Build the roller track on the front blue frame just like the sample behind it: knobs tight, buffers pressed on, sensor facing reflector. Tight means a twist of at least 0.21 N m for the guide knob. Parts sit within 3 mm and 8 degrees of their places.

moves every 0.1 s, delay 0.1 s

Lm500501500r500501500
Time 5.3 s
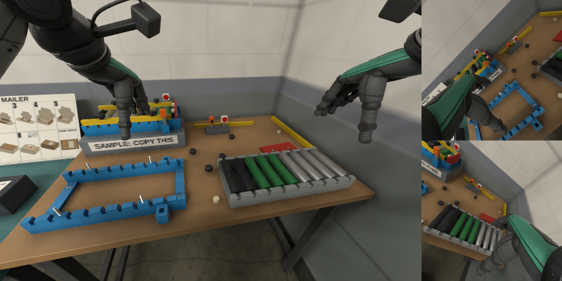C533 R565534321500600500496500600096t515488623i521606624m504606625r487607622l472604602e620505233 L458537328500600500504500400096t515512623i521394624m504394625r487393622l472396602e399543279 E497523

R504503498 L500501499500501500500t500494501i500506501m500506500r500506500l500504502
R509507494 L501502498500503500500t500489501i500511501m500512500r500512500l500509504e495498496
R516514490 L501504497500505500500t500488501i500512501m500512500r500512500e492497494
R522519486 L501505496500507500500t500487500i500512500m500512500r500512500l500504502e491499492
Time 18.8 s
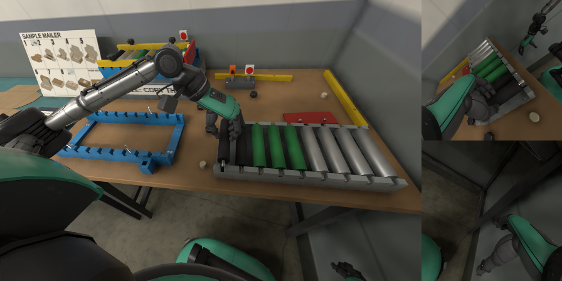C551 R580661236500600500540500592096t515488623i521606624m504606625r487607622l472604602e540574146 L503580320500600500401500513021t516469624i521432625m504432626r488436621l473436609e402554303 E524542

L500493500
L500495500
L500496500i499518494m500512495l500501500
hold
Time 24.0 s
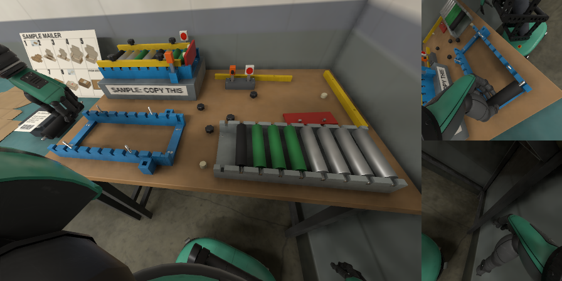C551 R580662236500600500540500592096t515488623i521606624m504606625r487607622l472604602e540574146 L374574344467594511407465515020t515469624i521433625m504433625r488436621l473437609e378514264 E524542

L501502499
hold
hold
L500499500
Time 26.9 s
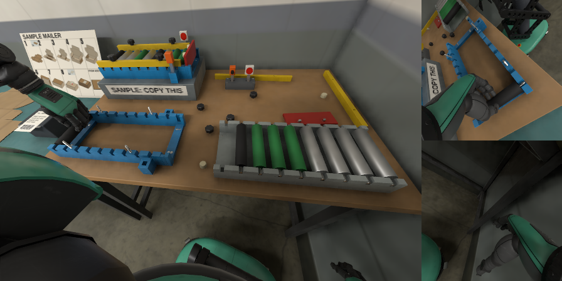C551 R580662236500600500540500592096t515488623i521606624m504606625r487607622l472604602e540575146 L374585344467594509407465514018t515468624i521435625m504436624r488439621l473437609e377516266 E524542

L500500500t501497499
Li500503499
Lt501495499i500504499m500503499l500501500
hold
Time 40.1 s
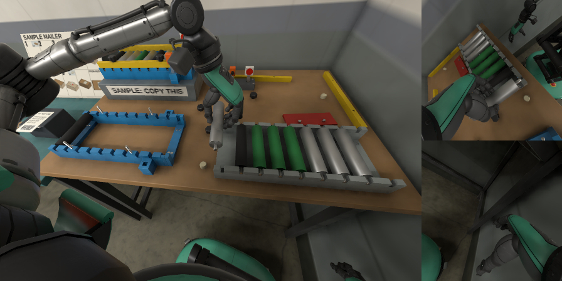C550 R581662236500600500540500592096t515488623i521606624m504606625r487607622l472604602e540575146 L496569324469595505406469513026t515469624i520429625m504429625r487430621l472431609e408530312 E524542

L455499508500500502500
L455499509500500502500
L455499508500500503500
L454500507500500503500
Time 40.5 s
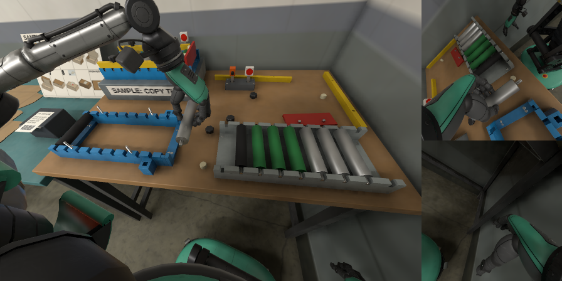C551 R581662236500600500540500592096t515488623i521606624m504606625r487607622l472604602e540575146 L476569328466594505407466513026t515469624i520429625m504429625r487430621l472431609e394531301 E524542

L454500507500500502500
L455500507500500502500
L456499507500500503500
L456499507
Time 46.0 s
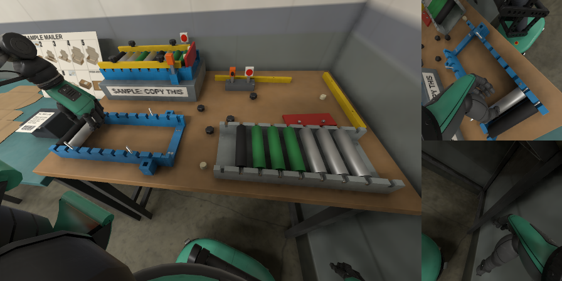C550 R581663237500600500540500592096t515488623i521606624m504606625r487607622l472604602e540575147 L391579341454588512413453515032t515474624i521427625m504427625r487427622l472427609e375532262 E524542

L542486494499500499500
L547493493
L549496493499499498500
L548499492
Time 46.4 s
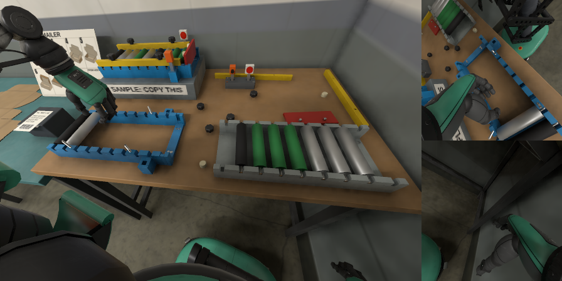C551 R580661236500600500540500592096t515488623i521606624m504606625r487607622l472604602e540574146 L409571337455589511413454516033t514477624i521429625m504429625r488428622l472426609e375531266 E524542

L547500492500499498500
L547500492499500497500
L547500492499500497500
L547500492
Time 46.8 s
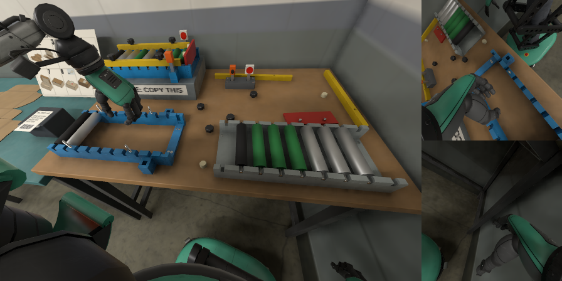C551 R580661236500600500540500592096t515488623i521606624m504606625r487607622l472604602e540574146 L430571334457590510411456515033t514477624i521429625m504429625r488428622l472426609e378530274 E524542

L547499492500499498500
L547498492
L547498492499500497500
L547499492e518498529
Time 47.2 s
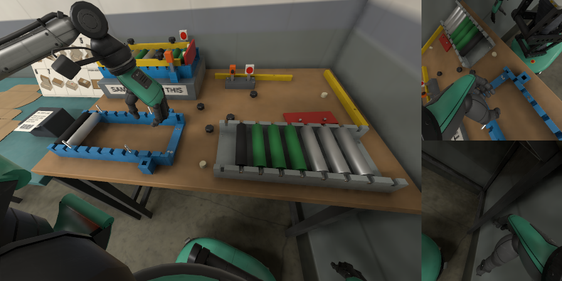C551 R580661236500600500540500592096t515488623i521606624m504606625r487607622l472604602e540574146 L451570330459591509410458514033t514477624i521429625m504429625r488428622l472426609e383531285 E524542

L547500493500500498500e521497530
L548500493500499498500e525497531
L548500492499499498500
L547498492500500497500
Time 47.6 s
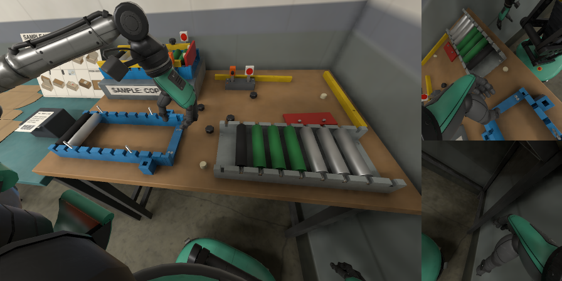C551 R580662236500600500540500592096t515488623i521606624m504606625r487607622l472604602e540575146 L472571327462592508409461514033t514477624i521429625m504429625r488428622l472426609e393530299 E524542

L546498493500500497500
L546499493
L547499493500500498500
L547498493500500497500e537496520
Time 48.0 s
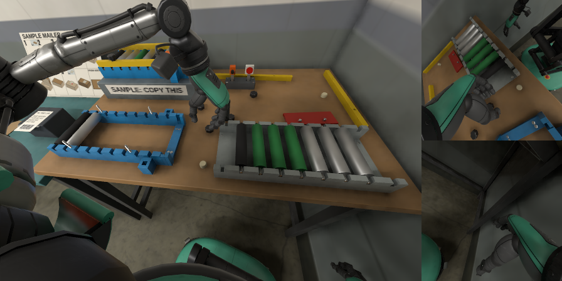C551 R580661236500600500540500592096t515488623i521606624m504606625r487607622l472604602e540574146 L492570324464593507408463514033t514477624i521429625m504429625r488428622l472426609e407530311 E524542

L545498493e537495517
L545498492500499498500e538496515
L547500491499499497500e540498513
L548500492e542498510
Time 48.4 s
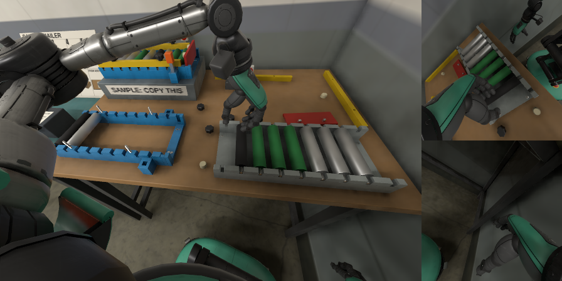C551 R580662236500600500540500592096t515488623i521606624m504606625r487607622l472604602e540575146 L513570321466594506407466514033t514477624i521429625m504429625r488428622l472426609e424528319 E524542

L548499493500500498500e543498507
L548499493500500497500e543498504
L548501493e543499502
L548500493500500498500e544499499
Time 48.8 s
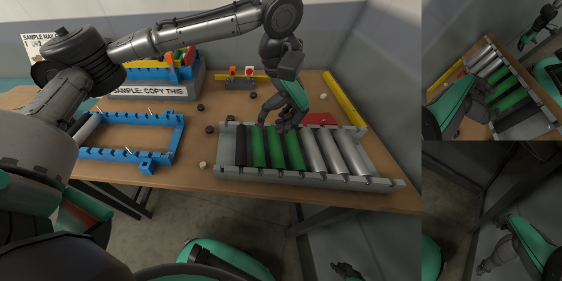C551 R581662236500600500540500592096t515488623i521606624m504606625r487607622l472604602e540575146 L534570317469595505406469514033t514477624i521429625m504429625r488428622l472426609e444528323 E524542

L548500493500499498500e543499496
L547499492500499497500e541498493
L545499492500500497500
L545498493500500497500
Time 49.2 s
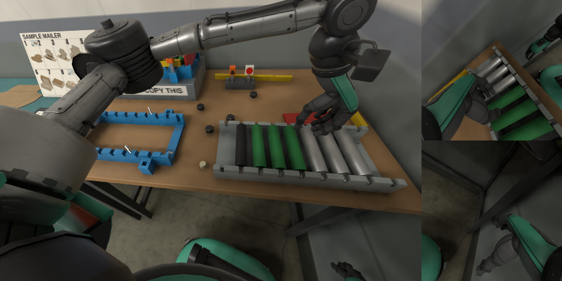C551 R580662236500600500540500592096t515488623i521606624m504606625r487607622l472604602e540575146 L555570314471596504405471513033t514477624i521429625m504429625r488428622l472426609e463527321 E524542

L547499494
L548500494500500498500e543497480
L543506494500500497500e537494479
L534513496e529498481
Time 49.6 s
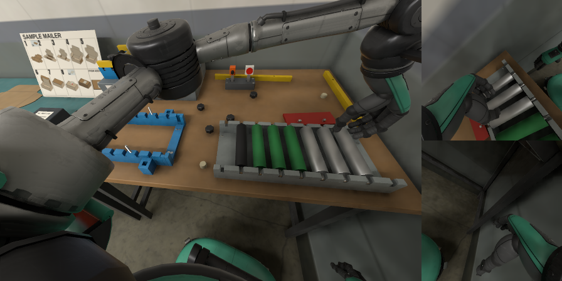C551 R580661236500600500540500592096t515488623i521606624m504606625r487607622l472604602e540574146 L576569310473596503405473513033t514477624i521429625m504429625r488428622l472426609e483526314 E524542

L521520498e518505488
L510527499
L504524501
L502518501
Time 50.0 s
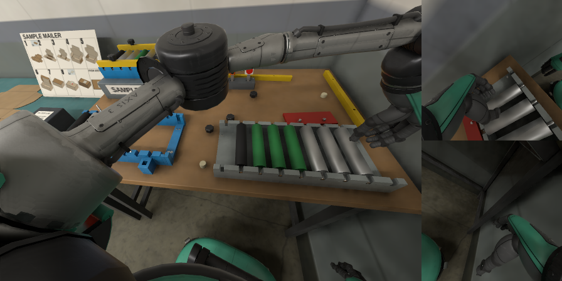C551 R580661236500600500540500592096t515488623i521606624m504606625r487607622l472604602e540574146 L586578309475597503404475513033t514477624i521429625m504429625r488428622l472426609e492528308 E524542

L500510499
hold
hold
hold
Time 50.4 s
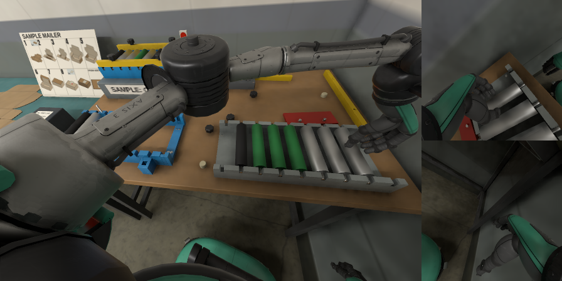C551 R580661236500600500540500592096t515488623i521606624m504606625r487607622l472604602e540574146 L587583309475597503404475513033t514477624i521429625m504429625r488428622l472426609e492530308 E524542

hold
L500502501
L499504501
L499505501
L499505501
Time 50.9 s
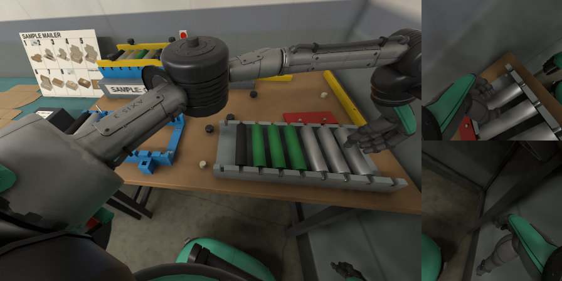C551 R580661236500600500540500592096t515488623i521606624m504606625r487607622l472604602e540574146 L587584309475597503404475513033t514477624i521429625m504429625r488428622l472426609e492531308 E524542

L499505500500499500500
L499505500
L499505500
L499505500
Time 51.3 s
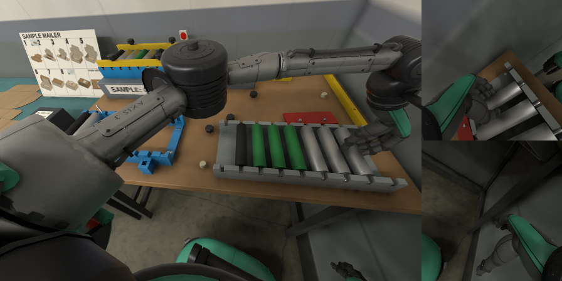C551 R580661236500600500540500592096t515488623i521606624m504606625r487607622l472604602e540574146 L586586309475597503404475512033t514477624i521429625m504429625r488428622l472426609e492532308 E524542

L499505500
L499504501
hold
Li500500501
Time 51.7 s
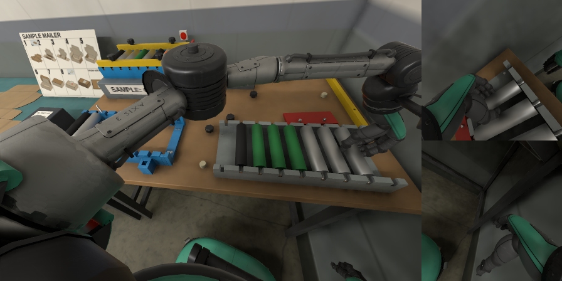C551 R580661236500600500540500592096t515488623i521606624m504606625r487607622l472604602e540574146 L586588309475597503404475512033t515477624i521429625m504429625r488428622l472426609e491533308 E524542

L500500500t501501500
hold
Lt500499501i500504500m500503500r500503500l500503500
Lt500496500i500508499m500505500r500505500l500505500
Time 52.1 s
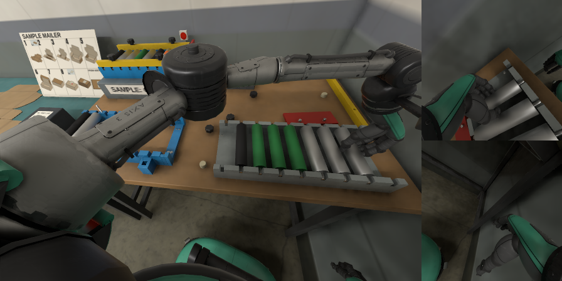C551 R580661236500600500540500592096t515488623i521606624m504606625r487607622l472604602e540574146 L586588309475597503404475512033t515477624i521429626m504429625r488429622l472426609e491533308 E524542

Lt500496500i500508499m500505500r500506500
Lt500495500i500502500m500500499r500500499l500505500
Lt501488497i500507498m500503498r500503499l500506500
Lt502476493i499514496m500506498r500504499
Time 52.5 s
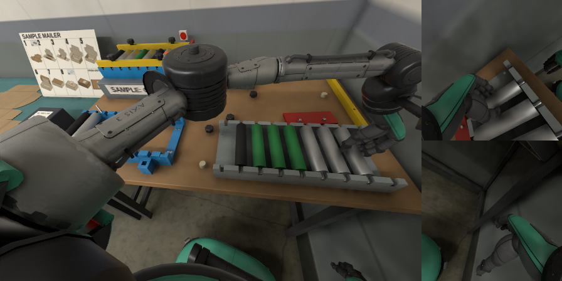C551 R580661236500600500540500592096t515488623i521606624m504606625r487607622l472604602e540574146 L586588309475597503404475513029t515475625i521432626m504431625r488431622l472432609e491533308 E524542

Lt503468487i499520493m501510497
Lt503469488r500505499
Lt503469488i499521493m501511497r500506498l500503499
hold
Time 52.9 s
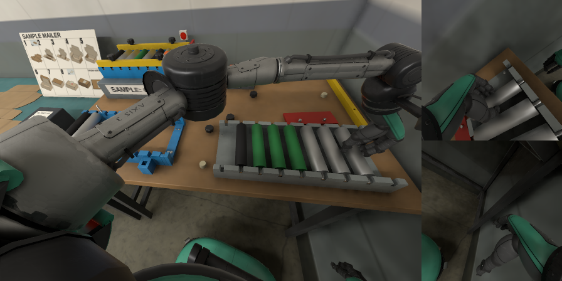C551 R580661236500600500540500592096t515488623i521606624m504606625r487607622l472604602e540574146 L586589309475597503404475513025t515472624i521432626m504432625r487431622l472435609e491533308 E524542

hold
L499491500
L499481500
L500470500
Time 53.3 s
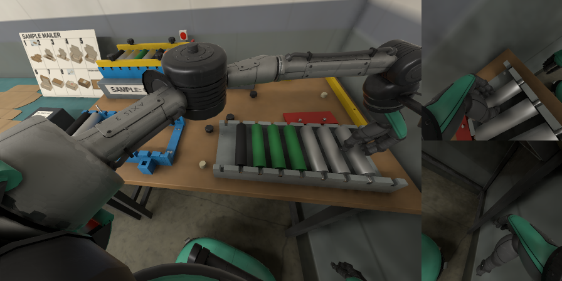C551 R580661236500600500540500592096t515488623i521606624m504606625r487607622l472604602e540574146 L586586309475597503404475513025t515473624i520433626m504432626r487432622l472437609e491533308 E524542

L499463500e500480499
L494464500e495480502
L486471502e487485507
L472481505500500501500e475490515
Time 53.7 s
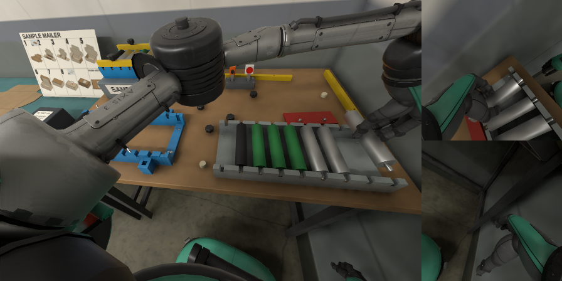C551 R580661236500600500540500592096t515488623i521606624m504606625r487607622l472604602e540574146 L584572310476597503404475512025t517473624i520433626m504433625r487433621l472438609e490526309 E524542

L460488508501500502500e464493520
L454494508501501502500e459496521
L454497507500501502500t500469487m500509496r501503500e458498518
L454500507500500503500e459500514
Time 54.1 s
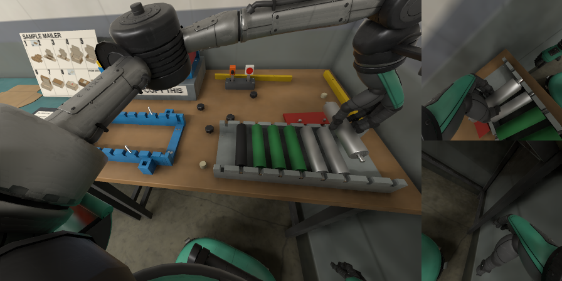C551 R580661236500600500540500592096t515488623i521606624m504606625r487607622l472604602e540574146 L567568312474596505404474513025t517473624i520433626m504433625r487433621l472438609e476522316 E524542

L455498507500500503500e460499510
L454499506500501503500t500469488m500509497r501505499e460499508
L454499505500501503500e459500506
L453500507500500503500e459502504
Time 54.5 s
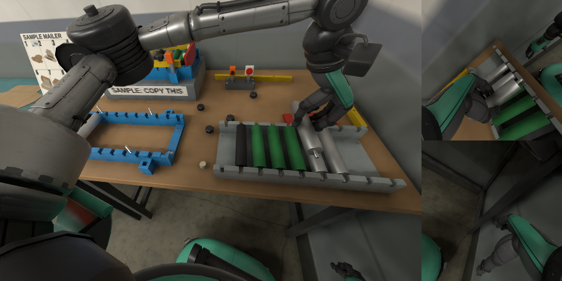C551 R580662236500600500540500592096t515488623i521606624m504606625r487607622l472604602e540574146 L547568316471595506405470513025t516473624i520433626m504433625r488433622l472438609e458522322 E524542

L453501510500500503500e458502501
L453503509e458503498
L454501508500501503500e459502495
L454500507e461503493
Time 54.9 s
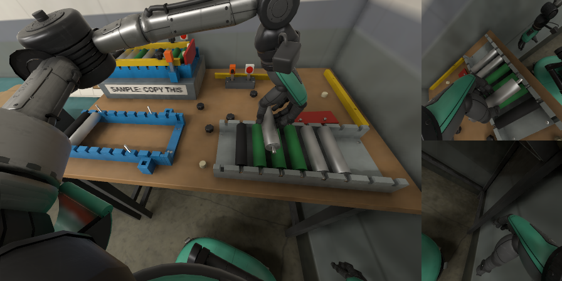C551 R580661236500600500540500592096t515488623i521606624m504606625r487607622l472604602e540574145 L527568319468595506406468513025t516473624i520433626m503433625r488433622l472438609e439523322 E524542

L455499507500500503500e461503491
L455499507500500503500e462503488
L454498508500501503500e462502485
L454499508e462503483
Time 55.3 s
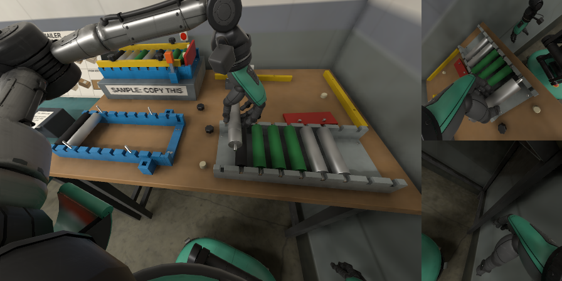C551 R581662236500600500540500592096t515488623i521606624m504606625r487607622l472604602e540575146 L507569323465593507408464513025t516473624i520433626m503433625r488433622l472438609e421525318 E524542

L454501507500500503500e464505482
L455500507500500503500t499469488i501520493e466504480
L456498508500501502500
L456499507500501503500
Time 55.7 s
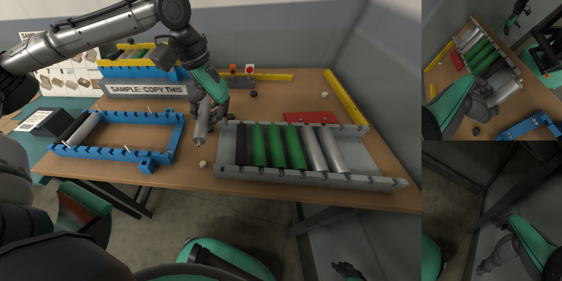C551 R580661236500600500540500592096t515488623i521606624m504606625r487607622l472604602e540574145 L487568325462592507409462514025t515473624i521433626m503433625r488433622l472438609e405525309 E524542

L455499507501500503500
L455499506
L455499506500500502500
L455500506500500503500
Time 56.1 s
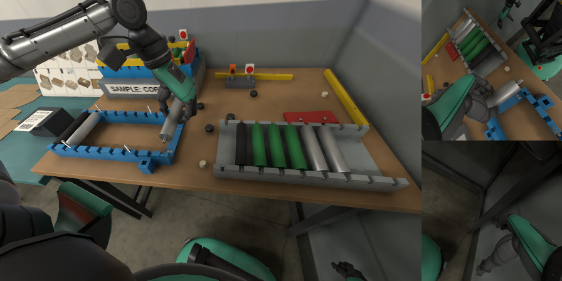C551 R580661236500600500540500592096t515488623i521606624m504606625r487607622l472604602e540574145 L467568329460591509410459514025t515473624i521433626m503433625r488433622l472438609e392528298 E524542

L455500507500501503500
L455499507500501503500
L454499507501500503500
L454499507
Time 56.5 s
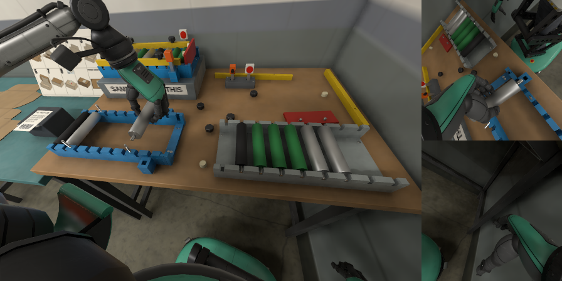C551 R580661236500600500540500592096t515488623i521606624m504606625r487607622l472604602e540574145 L447568332457590509411456514025t515473624i521433626m503433625r488433622l472438609e383530286 E524542

L454499507500500502500
L455499507500501503500
L456500507501501503500
L455500507
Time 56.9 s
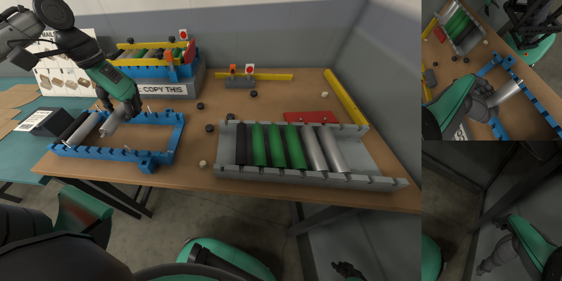C551 R580661236500600500540500592096t515488623i521606624m504606625r487607622l472604602e540574145 L426568335454588510413453515025t515473624i521433626m503433625r488433622l472438609e378531275 E524542

L455499508500500502500
L454498508500500503500e496503489
L454499509501500503500e498504491
L457502508501501503500
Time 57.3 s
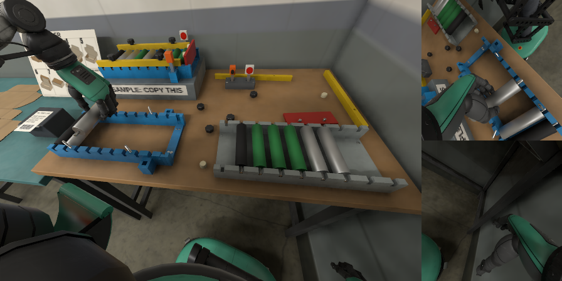C551 R581661236500600500540500592096t515488623i521606624m504606625r487607622l472604602e540575146 L406568339452587511414451514025t515473624i521433626m503433625r488433622l472438609e376533268 E524542

L462508507
L476513505
L489519501
L497519499
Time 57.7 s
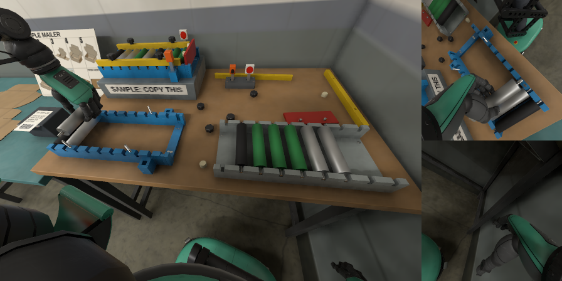C551 R580661236500600500540500592096t515488623i521606624m504606625r487607622l472604602e540574145 L392573341450586511415449515025t515473624i521433626m503433625r488432622l472438609e375533265 E524542

L500515499
L501508500
L501502500
Lt502469488i499519494m501509497r500506498l501501500
